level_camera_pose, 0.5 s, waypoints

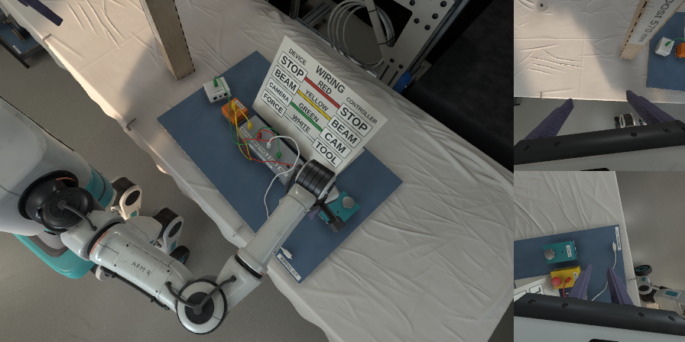R 125 772 158, 5 100 -8, -91 1 -41, 38. L -634 612 739, 16 96 24, 83 0 -56, 128. Base. Camera 976, 0 93 36, 100 0 0
R531693289505600492409501459038 L341653435516596524583500444128 B500500500

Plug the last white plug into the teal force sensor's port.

R521713276532585458420500440038
